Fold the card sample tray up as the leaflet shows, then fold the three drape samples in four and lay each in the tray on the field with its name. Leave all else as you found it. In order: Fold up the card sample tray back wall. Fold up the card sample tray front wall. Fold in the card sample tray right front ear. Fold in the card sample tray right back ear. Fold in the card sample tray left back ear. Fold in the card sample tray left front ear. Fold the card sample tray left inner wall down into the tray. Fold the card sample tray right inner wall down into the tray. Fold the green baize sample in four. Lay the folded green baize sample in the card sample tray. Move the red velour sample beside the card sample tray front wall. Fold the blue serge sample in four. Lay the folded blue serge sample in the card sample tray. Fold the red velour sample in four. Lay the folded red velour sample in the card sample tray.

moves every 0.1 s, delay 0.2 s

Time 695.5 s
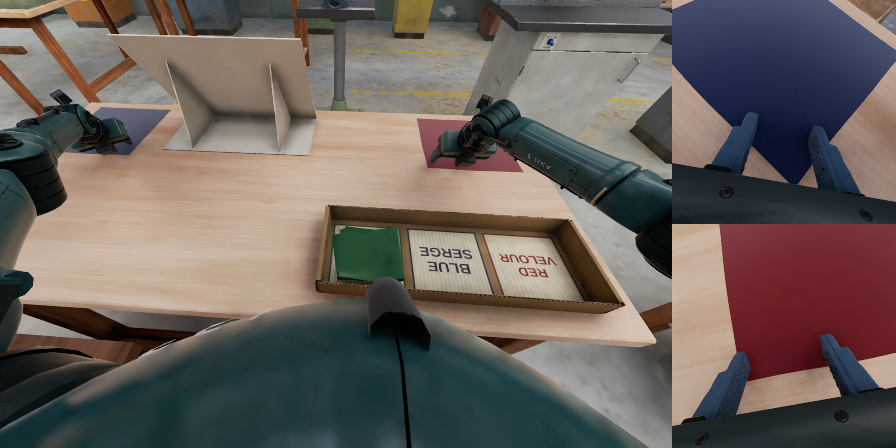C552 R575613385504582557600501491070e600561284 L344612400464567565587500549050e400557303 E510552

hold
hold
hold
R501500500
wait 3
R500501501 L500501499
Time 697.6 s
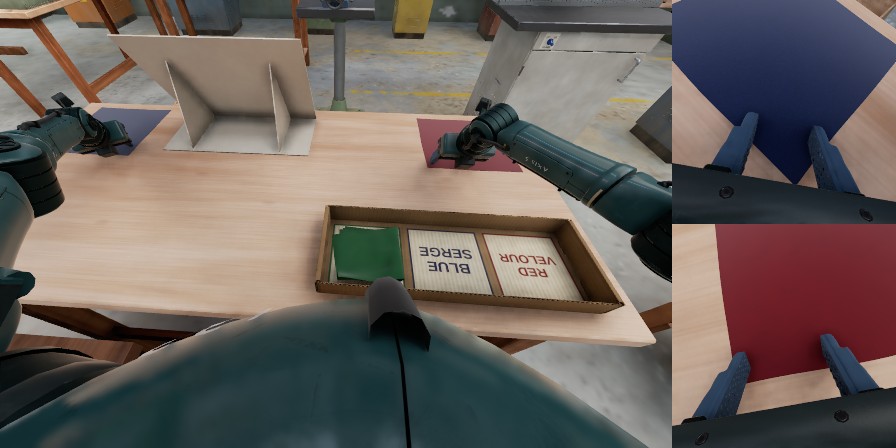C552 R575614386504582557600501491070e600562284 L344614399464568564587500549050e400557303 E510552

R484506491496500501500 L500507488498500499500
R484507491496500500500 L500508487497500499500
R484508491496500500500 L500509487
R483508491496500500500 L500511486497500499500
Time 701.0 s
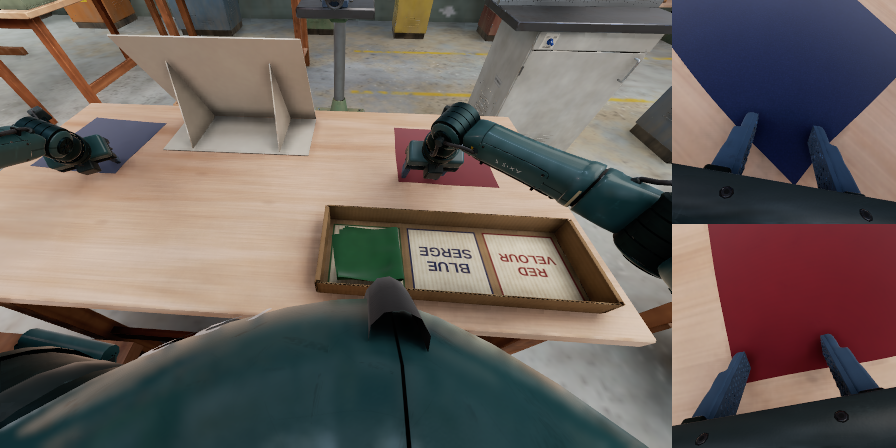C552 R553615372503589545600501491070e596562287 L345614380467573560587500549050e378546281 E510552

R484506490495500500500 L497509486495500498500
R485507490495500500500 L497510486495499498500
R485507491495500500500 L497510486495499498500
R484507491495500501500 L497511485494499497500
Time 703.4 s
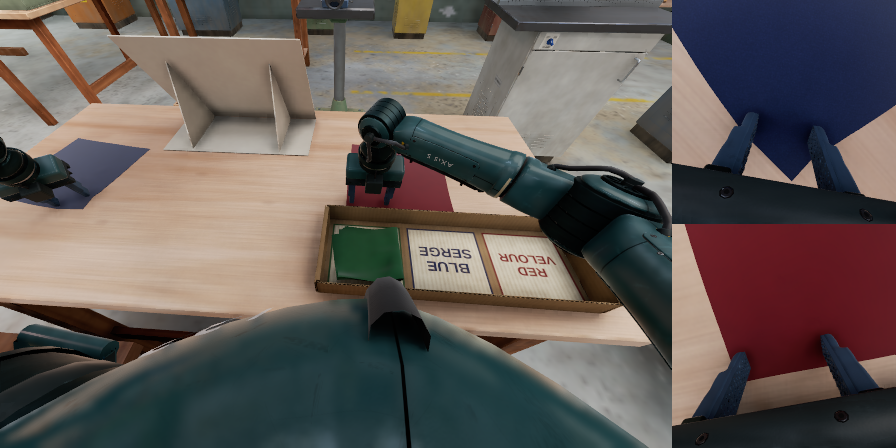C552 R519616349501599515600501491070e577563294 L342614349479591536585499552050e369543261 E510552

R487503492496500500500 L498510485495499498500
R492503496 L499509490
L498509494497500499500
hold
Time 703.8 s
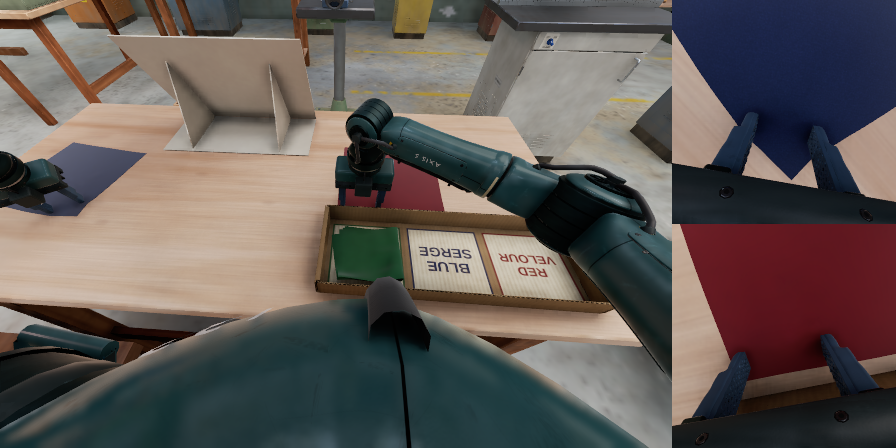C552 R514616346500600510600501491070e573563295 L342614344481593532585499552050e368543258 E510552

hold
R499494501500499500482 L498503497498500500540
R499485502 L498498498499500501500
R499478502501500500500 L499492499
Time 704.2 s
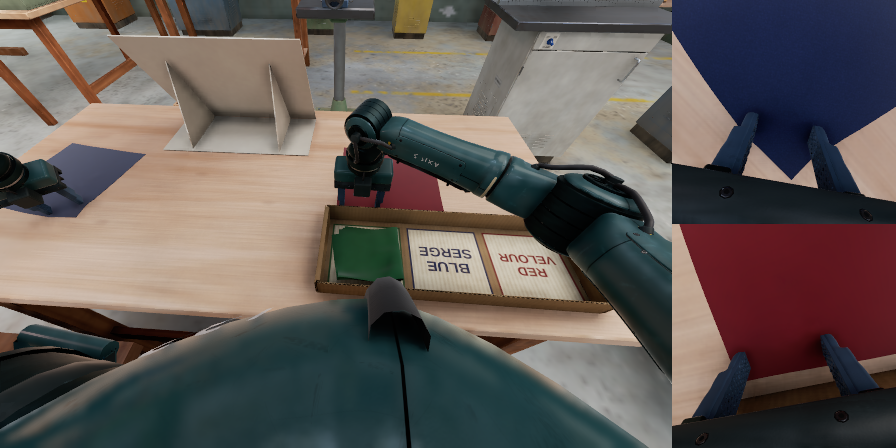C552 R514616346500600510600501491068e572563295 L342614344482593532585499552050e368543258 E510552

R500478502501502500500 L501488502501499500500
R503484502499508501500 L503490505501495500500
R504491501498515502500 L504495508500490501500
R505495500497519503500 L505498511500487501500
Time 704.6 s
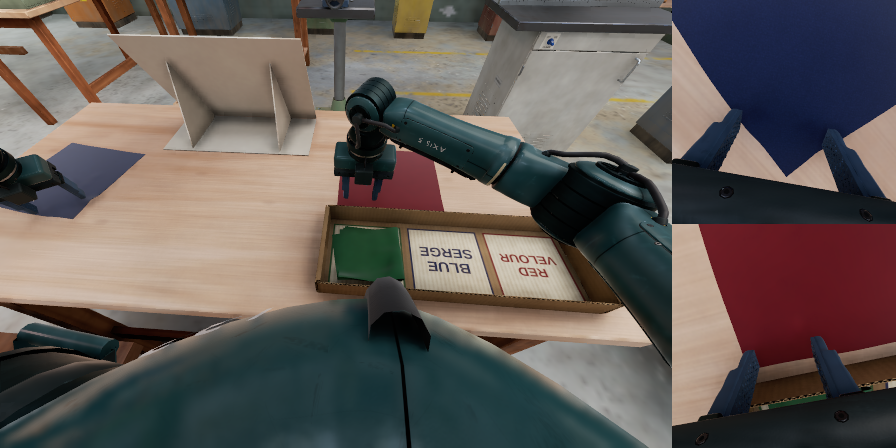C552 R514607347500599511599501489052e573560296 L342611343481593531585500553084e368542256 E510552

R506495500497520503500 L505498511500486500500
R506495501498520503500 L504498510500486500500
R505494501498519503500 L504498510500486500500
R505494500497519503500 L504498511500486500500
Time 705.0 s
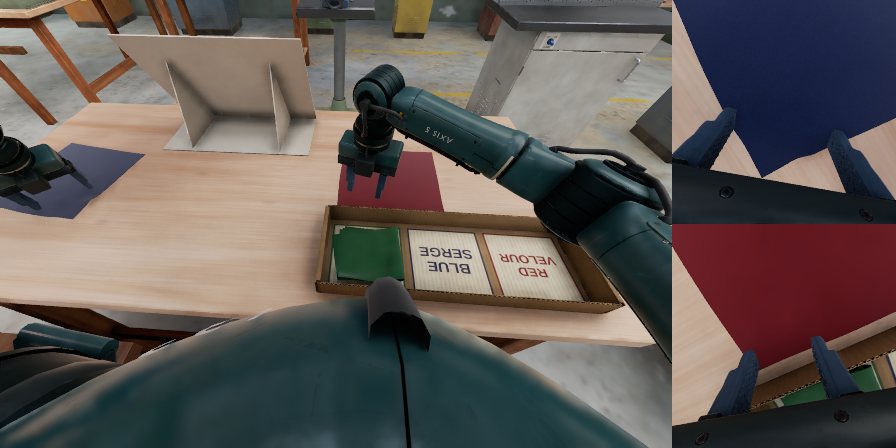C552 R516605346499600507593504463052e574559296 L344609347475593527573500568090e370542261 E510552

R505495500497519503500 L504499511500487500500
R505495500498519503500 L504499510500487501500
R505494500498520503500 L505498510500486501500
R505494500497519503500 L505497509500486500500
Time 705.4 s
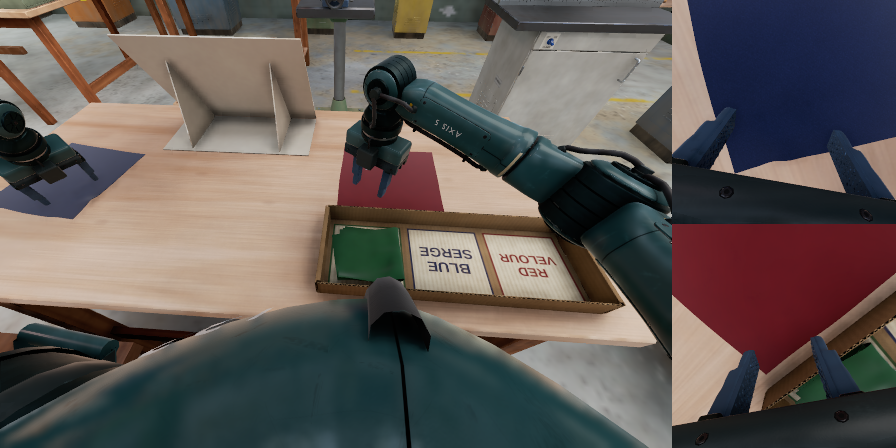C552 R518602346496600504579506438052e575559296 L346609352470593522559500581090e372543267 E510552

R506495500497519503500 L505498509500487500500
R506495500497520503500 L506499509500487500500
R505495500498519503500 L506499509499487500500
R504494501498519503500 L505498510499486500500
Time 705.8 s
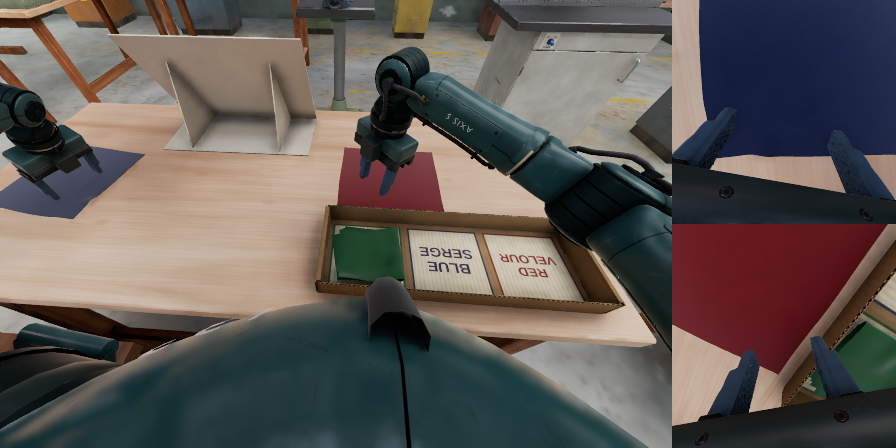C552 R521600346492600502558506419052e577560295 L348608356466593515541500591090e375543274 E510552

R504494501497519503500 L505499511500487501500
R505494501497519503500 L505503509500492501500
R506494501497519502500 L504508507
R506494500497520502500 L503510506e506499510
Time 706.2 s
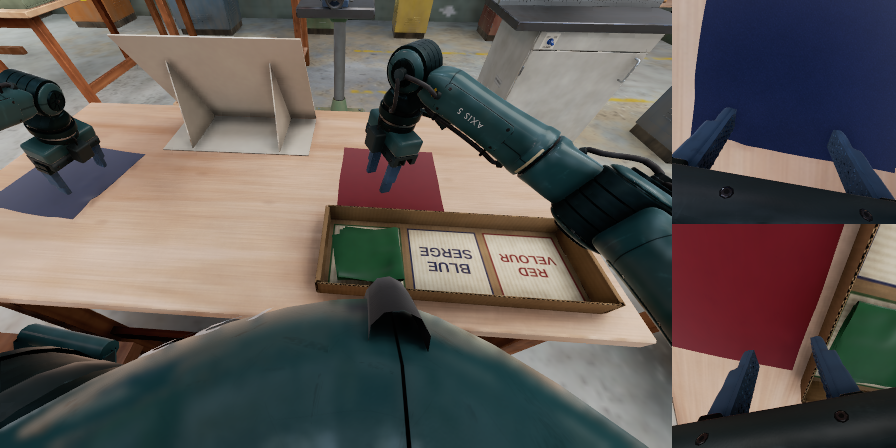C552 R522597346488599501533505406052e579560294 L350607360463593508524501597090e379543283 E510552

R505494501498520503500 L503511507e507500509
R505494501498519503500e504505497 L504510507501500500500
R505494501498518503500 L503511505
R502497500498511502500 L502507504
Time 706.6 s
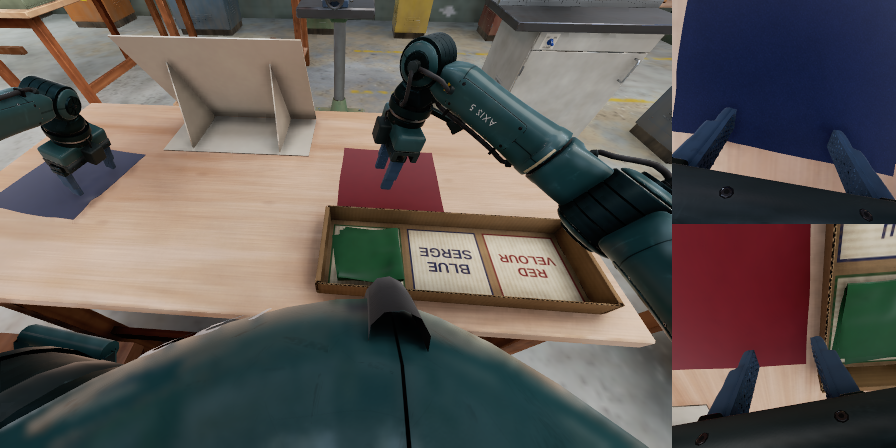C552 R524595347485599502504502400052e581561294 L352612363463593507523501597090e382545287 E510552

hold
R500500500
R500500500500500500500
hold
hold
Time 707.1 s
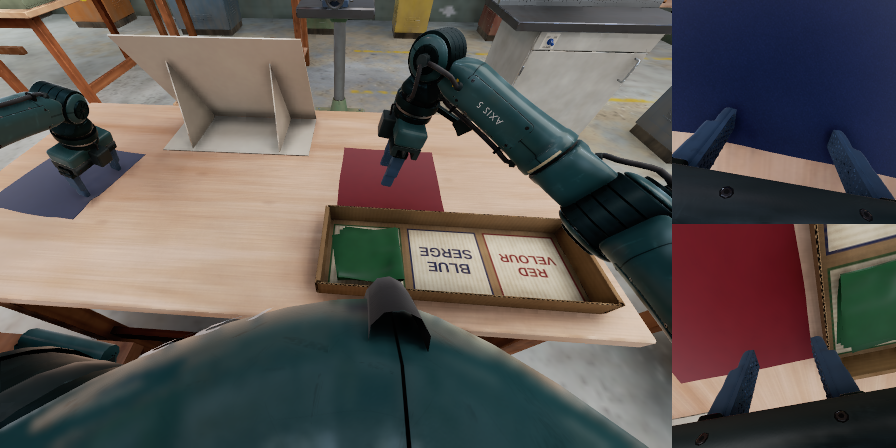C552 R525593347483598502491500400052e582562293 L352614364463593508522501597090e383546289 E510552

L500501500
L499502500501500500500
L499502500
L499502499
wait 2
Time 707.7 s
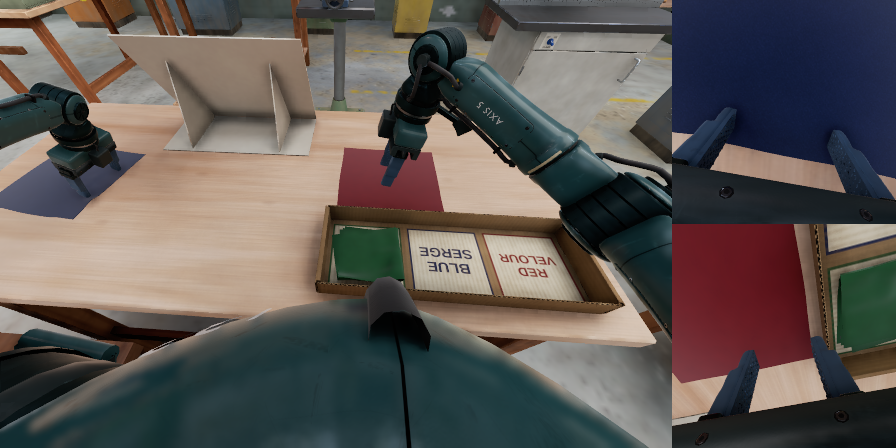C552 R525593347483598502491500400052e582562293 L352614365463592509523500597090e383546288 E510552

hold
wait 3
L503502498
L510502496500499498500
L517504494499499497500
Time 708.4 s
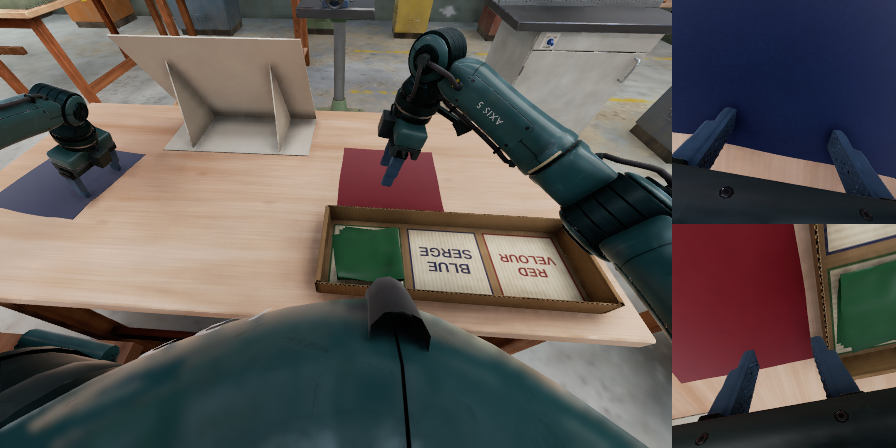C552 R525593347483598502491500400052e582562293 L352614364463592509523499597090e383546288 E510552

L519505494499498497500
L519506495499498497500
L519507494499498496500
L520507494499498496500
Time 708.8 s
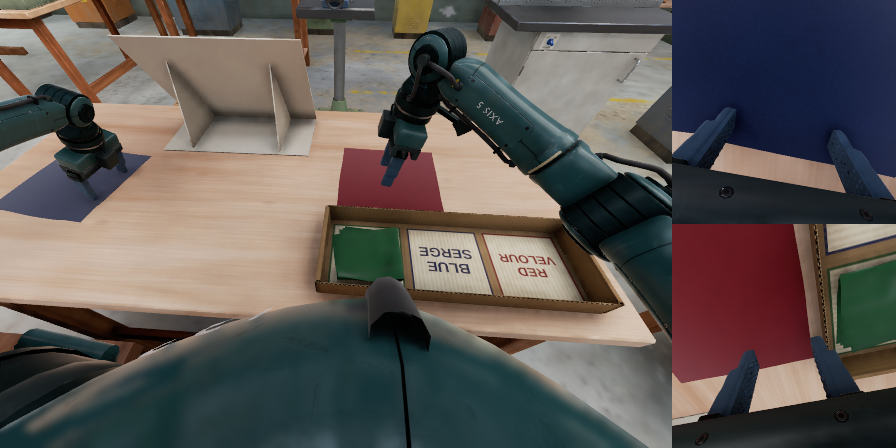C552 R525593347482598502491500400052e582562293 L358614362465593508520499598090e381546286 E510552

L520508494499498496500
L521508494499498496500
L520508493499498496500
L521508493499498496500
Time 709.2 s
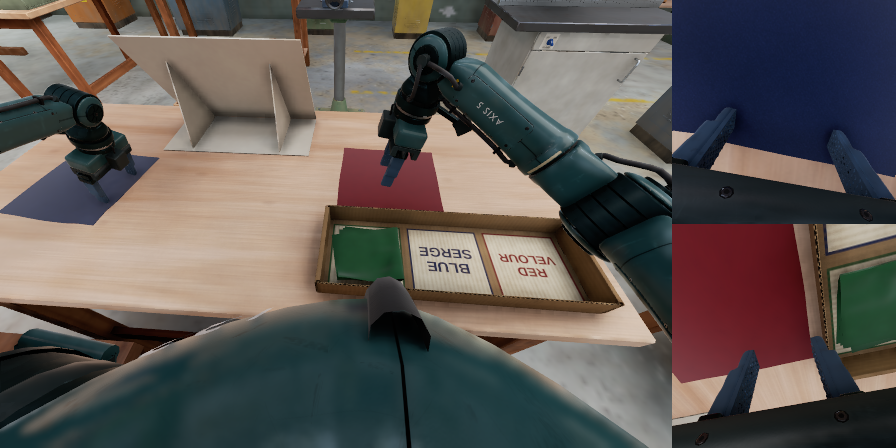C552 R525593347482598502491500400052e582562293 L366614361469595506518499598090e380545285 E510552

L520508493499498496500
L521508493499498496500
L520507493499498496500
L521507493499498496500
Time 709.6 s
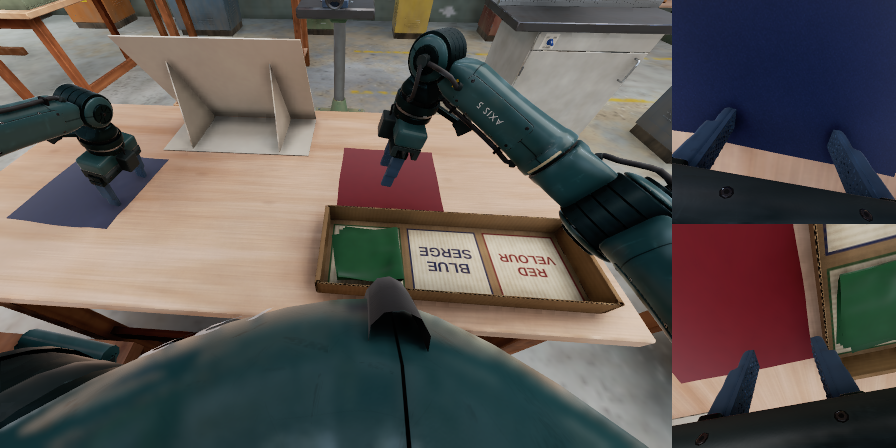C552 R525593347482598502491500400052e582562293 L373614358473596505515499599090e379545284 E510552

L520507493499498496500
L523507493499499496500
L528507494
L532507495500500498500
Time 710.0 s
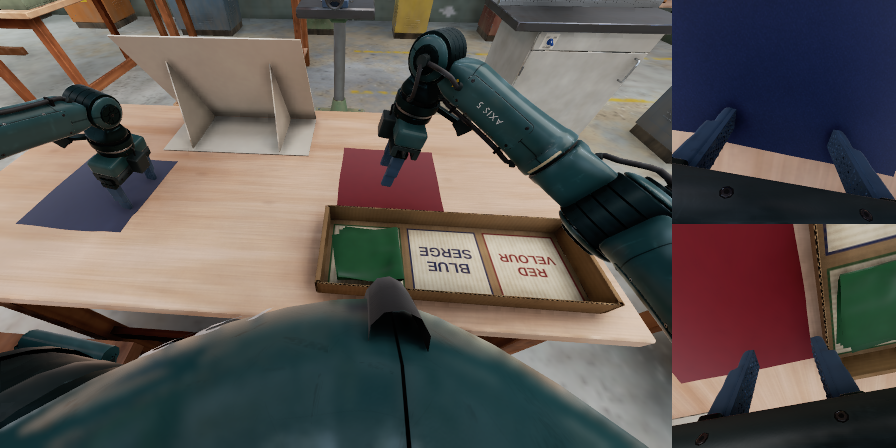C552 R525593347482598502491500400052e582562293 L382615356477597504512499599090e379545283 E510552

L534507496500500498500
L534508496499499497500
L534508496
L534508495500500497500
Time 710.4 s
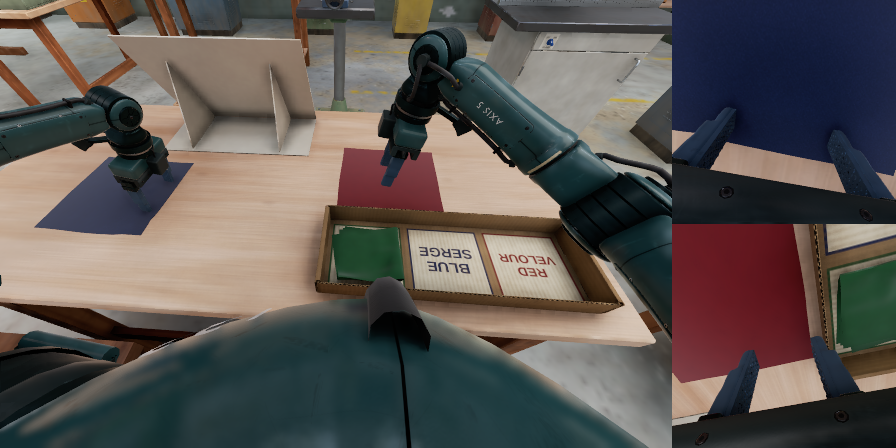C552 R525593347483598502491500400052e582562293 L394615354480598503512499599090e379545283 E510552

L534508495
L535507495499500498500
L534507496500500498500
L533507495500500498500
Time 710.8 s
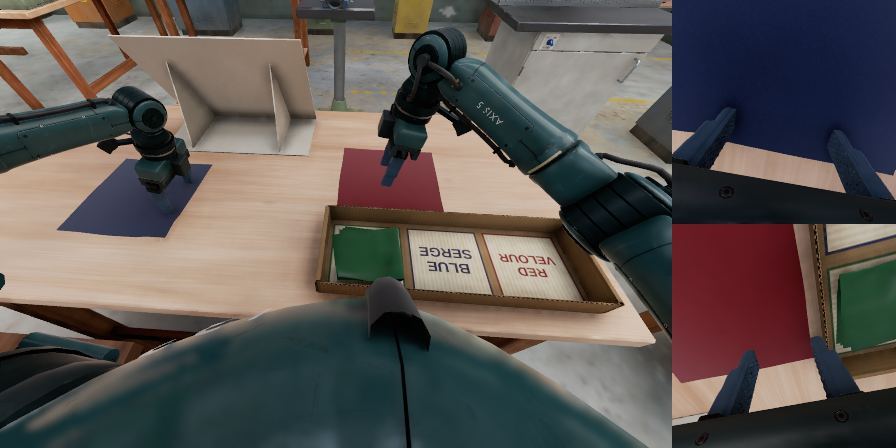C552 R525593347483598502491500400052e582562293 L408615353482598503511499599090e381546286 E510552

L534507495499500497500
L534507496
L534506495500500498500
L534506495500500498500
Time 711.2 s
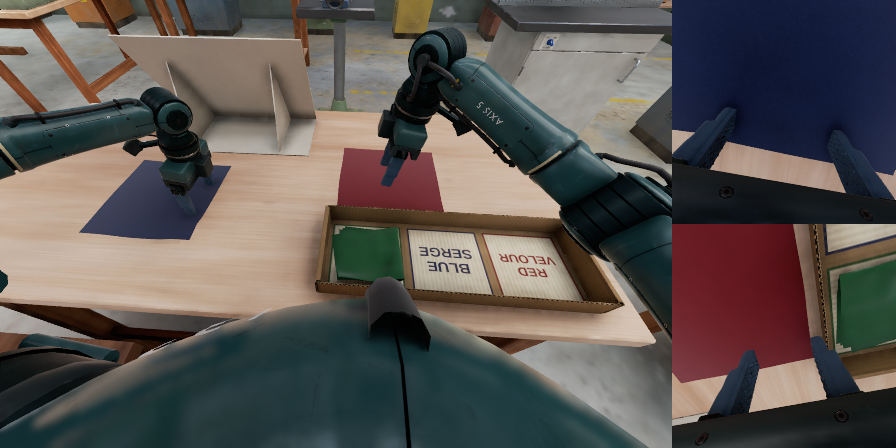C552 R525593347483598502491500400052e582562293 L421615351485599503511499599090e384547290 E510552

L534506495
L534506496500500498500
L534506496500500498500
L534505496500499498500
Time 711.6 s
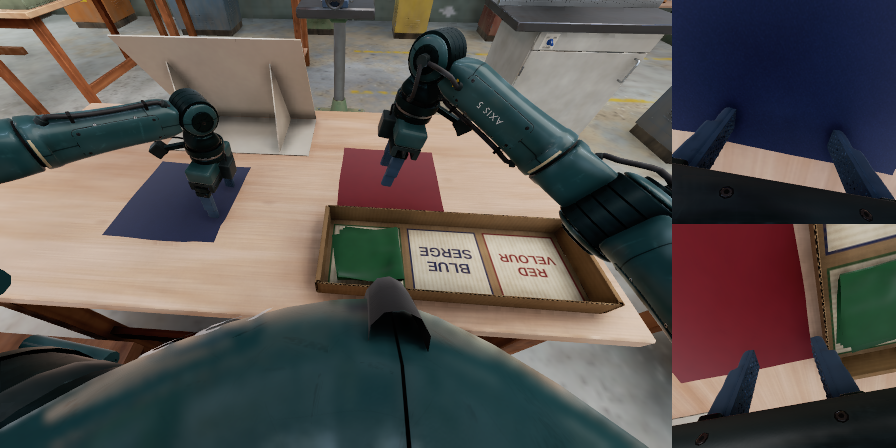C552 R525593347483598502491500400052e582562293 L434615349487599503511499599090e389549295 E510552

L533505495500499498500
L534505495500500498500
L534505495500500498500
L534505496500500498500
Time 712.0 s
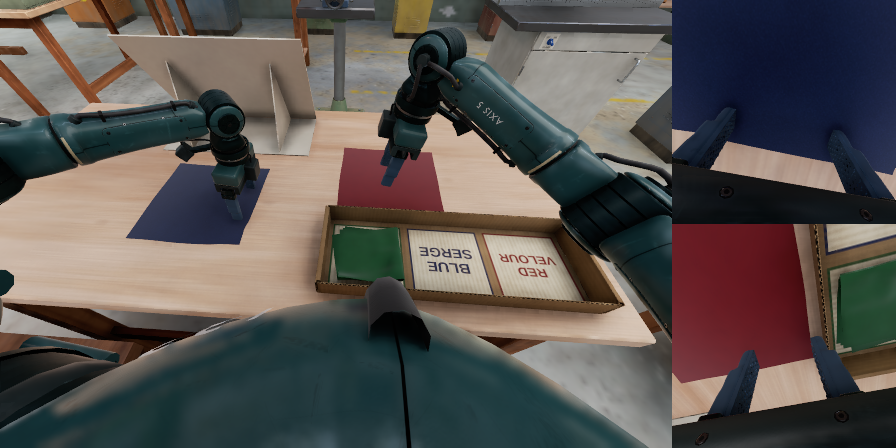C552 R525593347483598502491500400052e582562293 L448615348489599502510499600090e394550300 E510552

L533504496500500498500
L533504496500500498500
L533504496500500498500
L534504496500500498500
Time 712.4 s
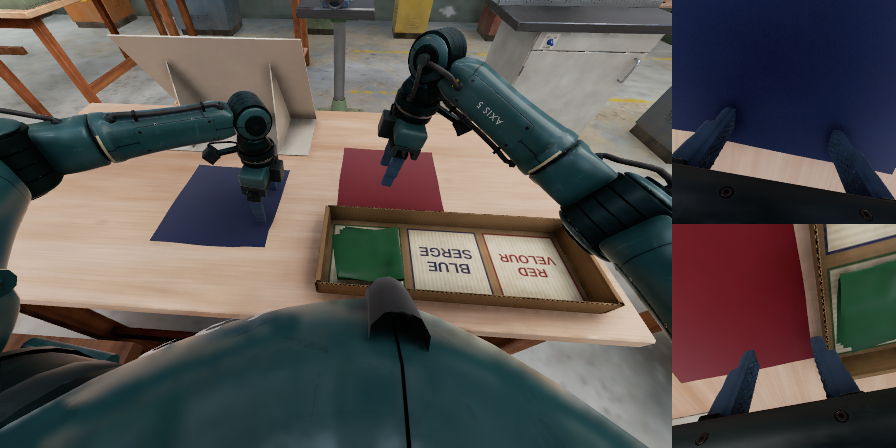C552 R525593347483598502491500400052e582562293 L461615347492600502509499600090e401552305 E510552

L534503495500500498500
L533503495
L533503496500499498500
L526503497
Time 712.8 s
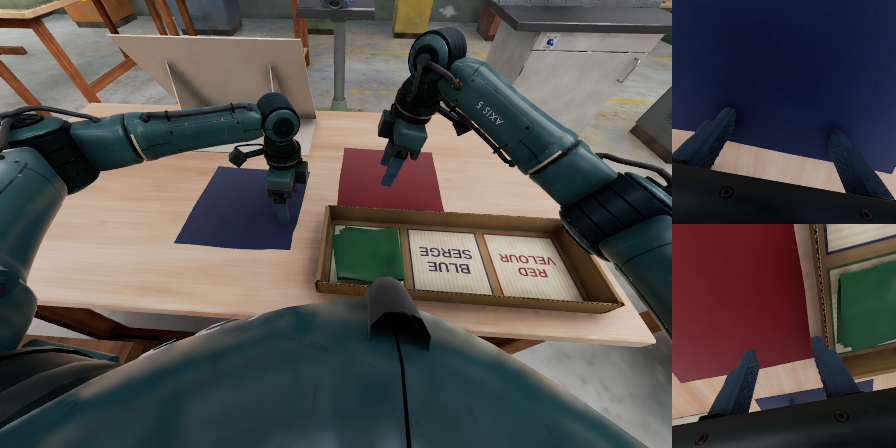C552 R525593347483598502491500400052e582562293 L475615345494600502509499600090e410554310 E510552

L514503498500500499500
hold
hold
R499501500500500499500 L500497499500500499490
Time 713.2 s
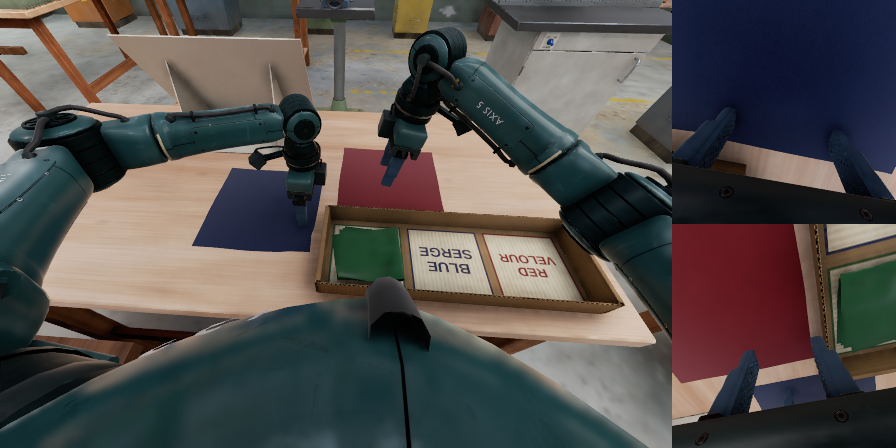C552 R525593347483598502491500400052e582562293 L483615344496600502509499600090e416555312 E510552

R498502500500500498500 L500491499500501498490
R497502500500500497500 L499487500500501497466
R495501500500500497500 L496487501500500497500
R485502499 L487491502500500497500
R474504499 L477496502500500497500
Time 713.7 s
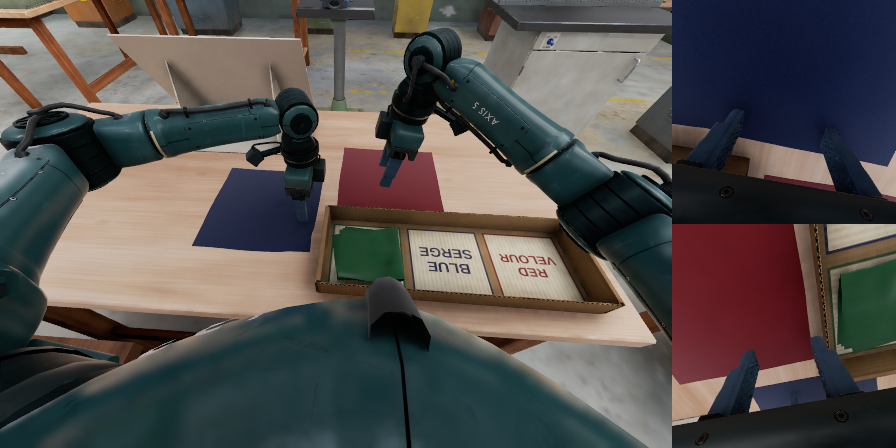C552 R525594347485599502491500400052e581561293 L483612344498600502510499600071e415554312 E510552

R469505499 L471499502499500497500
R469505499 L471499502499500497500
R470504499 L472499502500500497500
R469504499 L472500502500500497500
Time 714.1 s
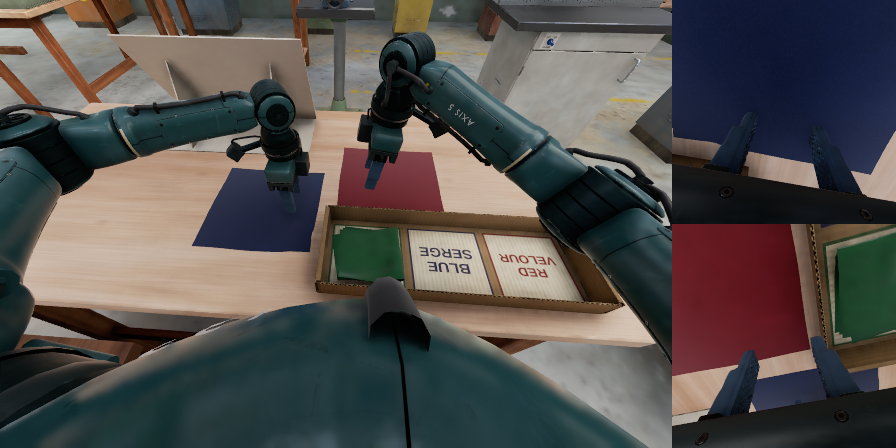C552 R516595346487599502491500400052e574561295 L475609344503600501509498600052e407553308 E510552

R469504499 L472499503499500497500
R470505500 L473499503499500497500
R470505500 L472499503500499497500
R471505499 L472499502500499497500
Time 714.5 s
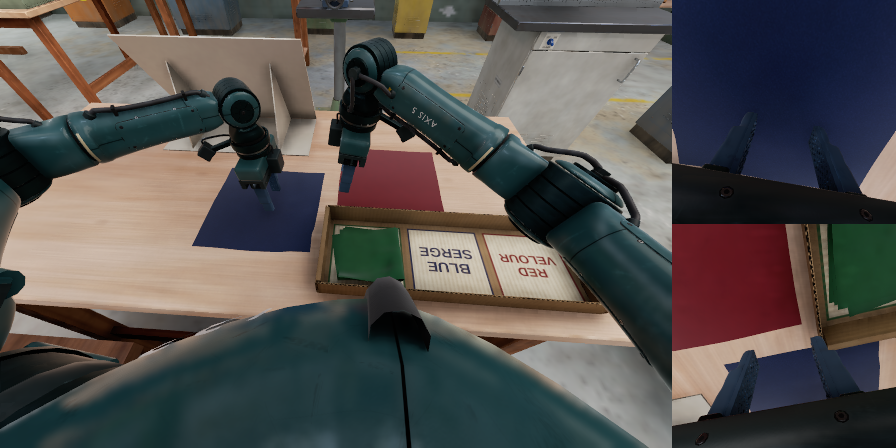C552 R503597346487599502491500400052e565561297 L463609345507600501509499600052e397553302 E510552

R471505498 L472499502500500497500e482493484
R472506499 L473500503500500497500
R477510498 L481502502
R483514498 L489505501
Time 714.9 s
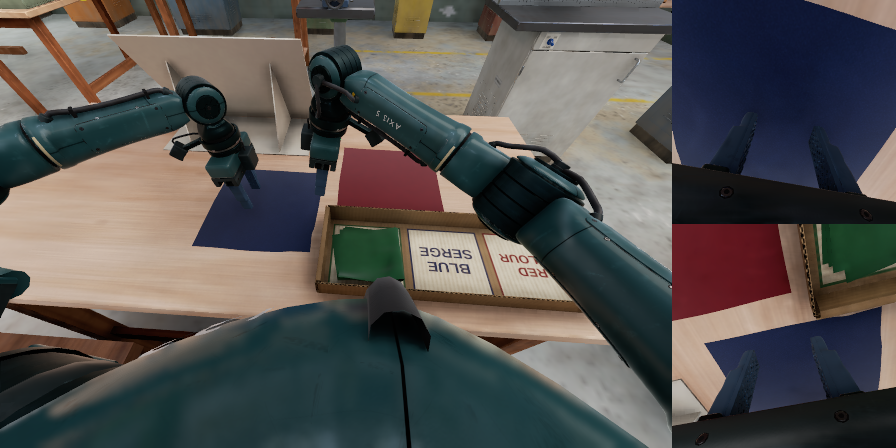C552 R491599345487599501491500400052e554559298 L451608346512599501509498600052e389551295 E510552

R488517498 L494506500
R489517498 L494506500
R489518499 L494505500
R488518499 L494505501
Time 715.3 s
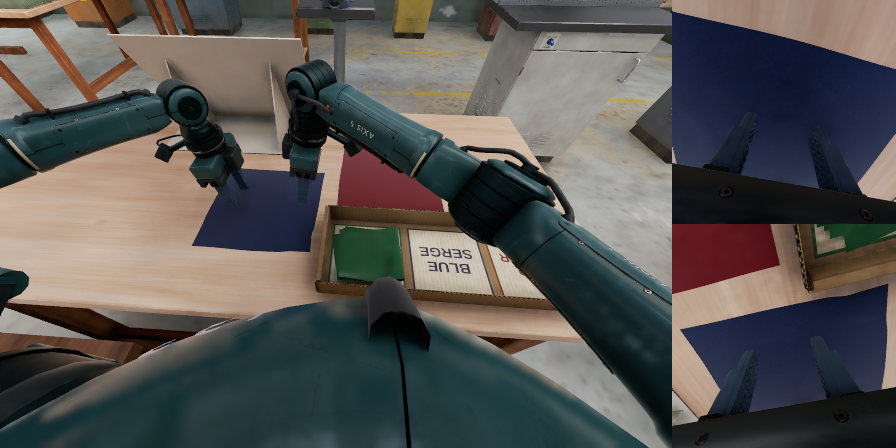C552 R483604344487599502491500400052e547560297 L445610347513599501509498600052e386551292 E510552

R489518498 L494505501
R489516497 L494505500
R494510499
L499501500
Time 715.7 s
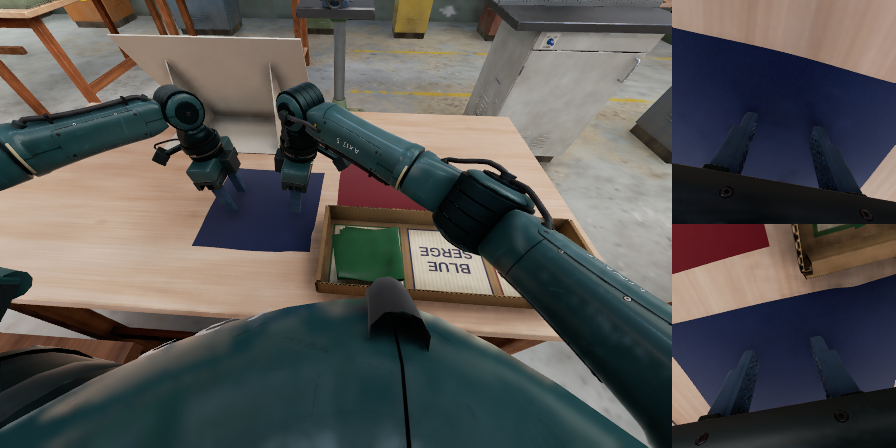C552 R478612344487599502491500400052e542563295 L443612347513599501509498600052e386551291 E510552

hold
hold
hold
R499502500 L500503499
R499505500 L500507499
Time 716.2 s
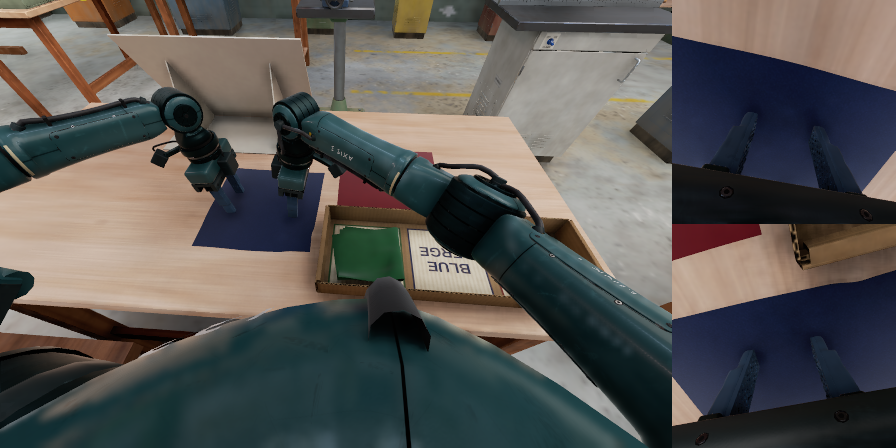C552 R476614343487599502491501400052e541564295 L442613347513599501508498600052e385551290 E510552

R499507500 L500509499499500500500
R499506500 L501506500
R499505500 L501505500
hold
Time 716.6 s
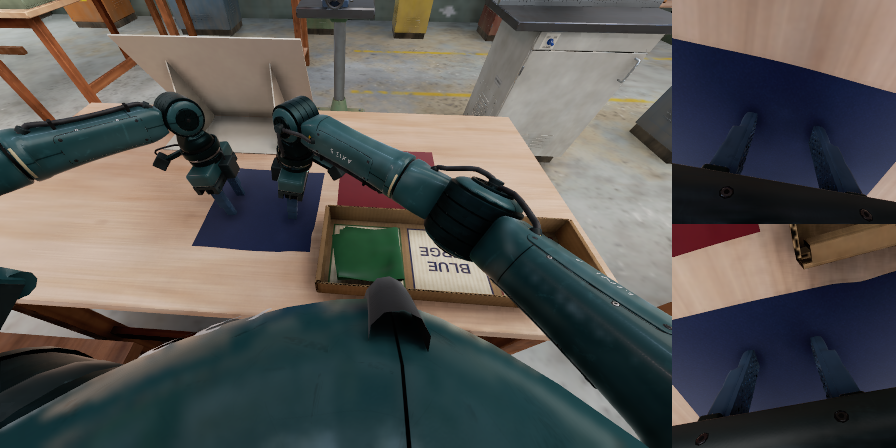C552 R476616344486599502491501400052e540564295 L442614347513599500508499600052e385552291 E510552

R500504500
L500504500
hold
hold
L500503500
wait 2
R500503500500500500497 L500503500500500500497
hold
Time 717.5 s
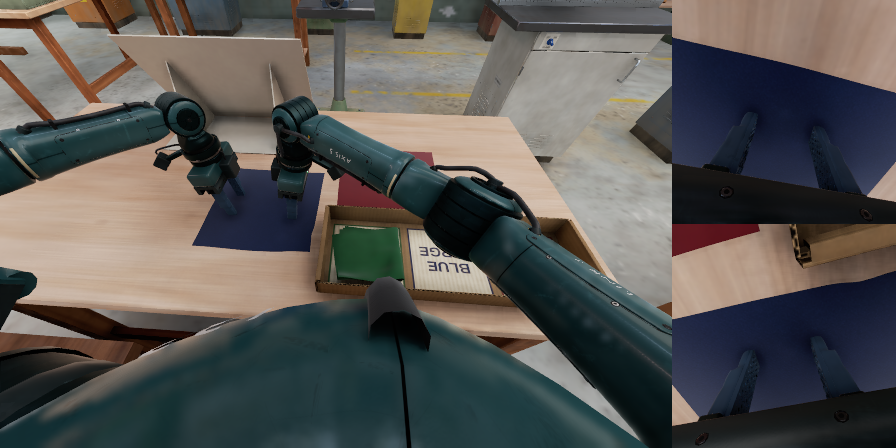C552 R476616344487599502491501400051e540564295 L442614347513599500508499600052e386552291 E510552

R500503501500500500497 L500504500500500500497
R500504501
R500504501500500500497 L499503500500500500497
hold
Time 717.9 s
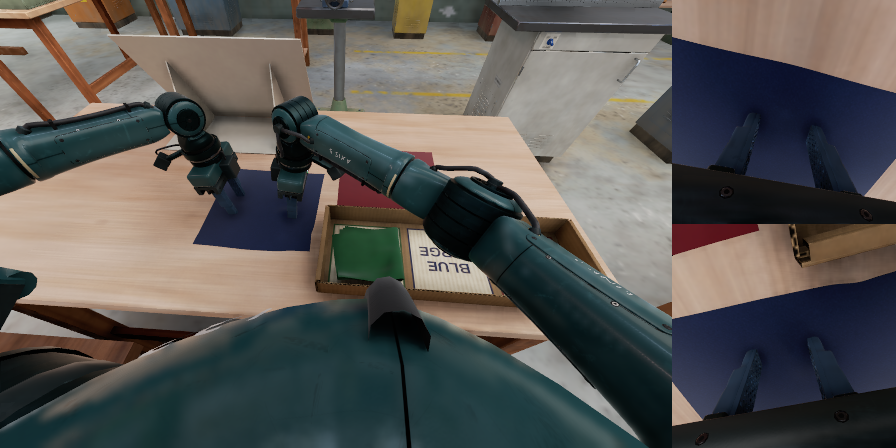C552 R476616344486599502491500400046e540564295 L442614347513599500508498600046e386552291 E510552

R501503501500500500497 L499504500500500500497
hold
R501504501500500500497 L500504500500500500497
hold
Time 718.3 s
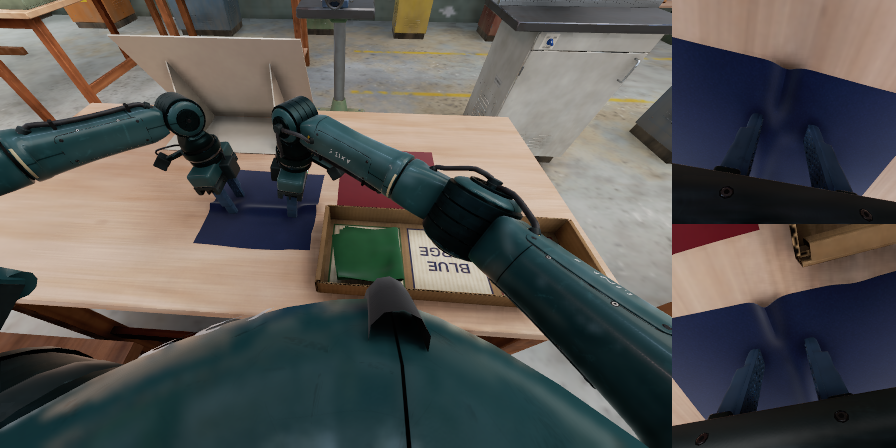C552 R476616344486599502492501400041e540564295 L442614347513599500509498600041e385552291 E510552

R501504501500501500497 L500504500500500500497
hold
R501504501500500500497 L499504501500500500497
hold
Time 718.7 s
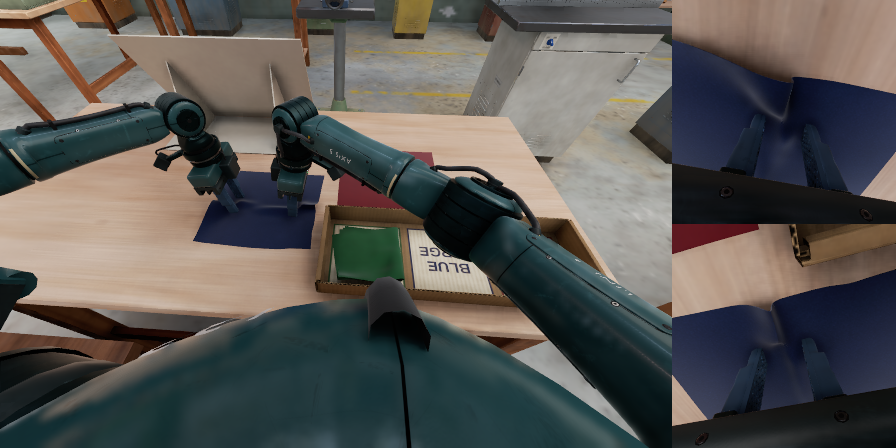C552 R476616344486599502491501400035e540564295 L442614347513599500508498600036e385552291 E510552

R501504501500500499497 L499503501500500500497
hold
R501504501500500500497 L500504500500500500497
hold
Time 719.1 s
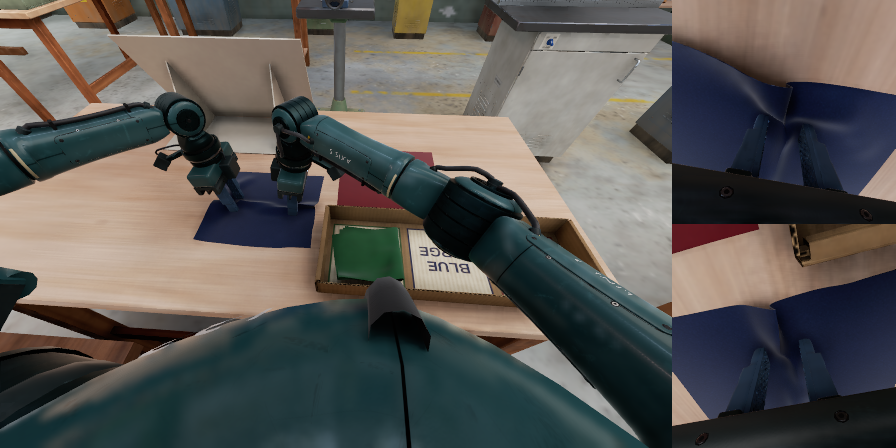C552 R476616344486599502492501400030e540564295 L442614347513599500509498600030e385552291 E510552

R501504501500501500497 L499504500499500500497
hold
R501504501500500499497 L499504500500500500497
hold
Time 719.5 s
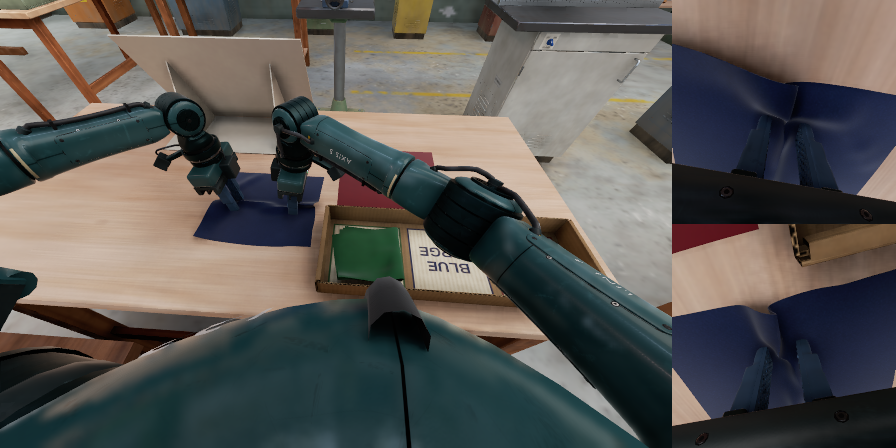C552 R476616344486599502491501400025e540564295 L442614347513599500509499600025e385552291 E510552

R501504501500500500497 L499504500500500500497
hold
R501504501500501500497 L499504500499500500497
hold
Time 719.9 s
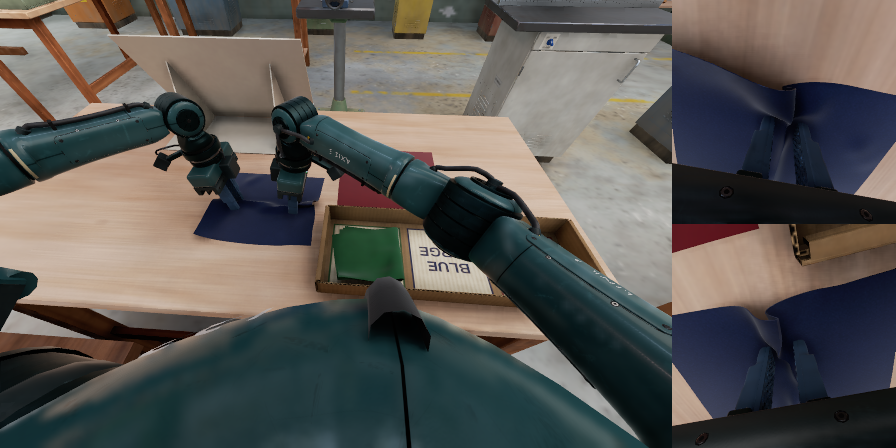C552 R476616344486599502492501400020e540564295 L442614347513599500509498600020e385552291 E510552

R502504501500500499497 L499504500500500500497
hold
R501504501499500500497 L499504500500500500497
hold
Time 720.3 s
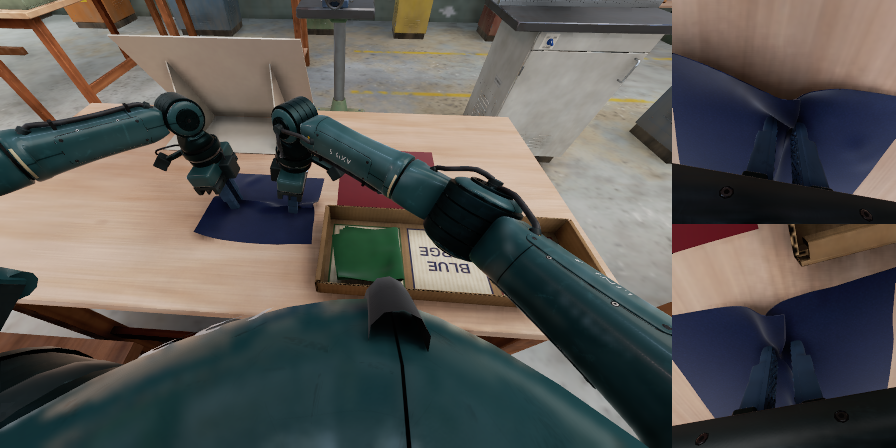C552 R476616343486599502492501400015e540564295 L442614347514599500509498600015e385552291 E510552

R501504501500501499497 L499504500499500500497
hold
R502504501500500500497 L499504500500500501497
hold
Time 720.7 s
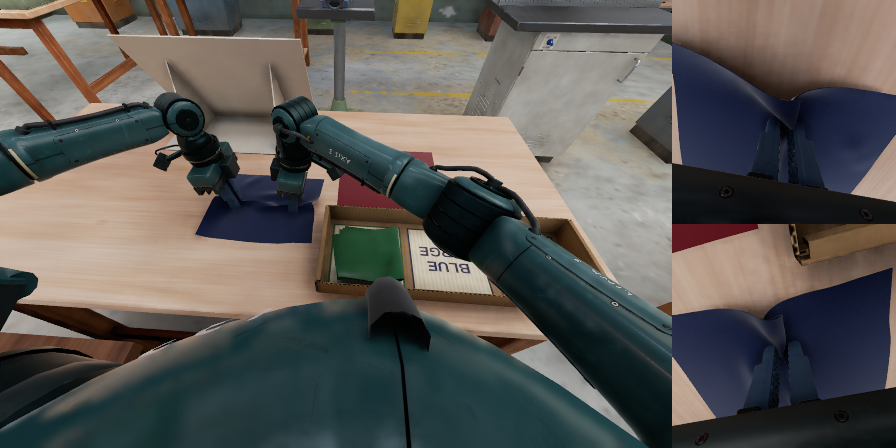C552 R475616344486599502491501400010e540564295 L442614347514599500509499600010e385552291 E510552

R502504501 L499504500500500500497
hold
hold
hold
